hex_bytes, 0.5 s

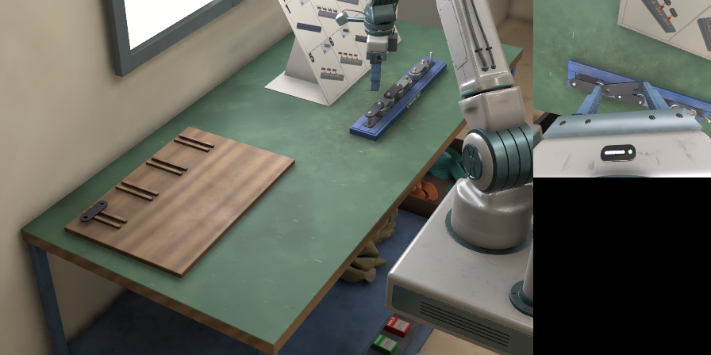R 243 967 1773, 0 100 0, 16 0 99, 74. Base. Camera 1058, -1 58 82, 100 2 0

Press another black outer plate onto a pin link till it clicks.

4C5C6B8857FD807BAB6B5800800800
